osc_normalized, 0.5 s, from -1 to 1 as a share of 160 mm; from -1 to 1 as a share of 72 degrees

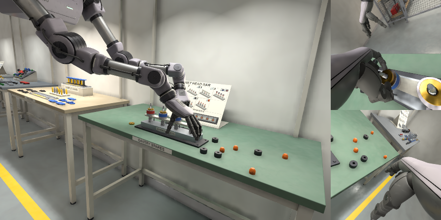R 623 8 984, 0 0 -100, 100 0 0, 96, tips 15 -12 123, 26 105 124, 5 106 125, -16 106 122, -40 102 103. L 536 280 976, 0 0 -100, -42 91 0, 18, tips 15 -23 109, 23 -68 109, 5 -45 63, -12 -43 55, -28 -40 51. Base. Camera 756 -685 1235, -28 93 -23, 95 30 5

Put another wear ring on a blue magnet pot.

[0.000, 0.000, 0.000, 0.000, 0.000, 0.000, -1.00, 0.000, 0.000, 0.000, 0.000, 0.000, 0.000, 0.000, 0.000, 0.000, 0.000, 0.000, 0.000, 0.000, 0.000, 0.000, 0.001, -0.001, -0.024, 0.000, 0.000, 0.000, 0.47, -0.002, 0.044, 0.005, 0.004, -0.045, 0.003, 0.000, 0.000, 0.009, -0.001, 0.000, 0.007, -0.001, 0.003, 0.006, 0.000, 0.000, 0.000]
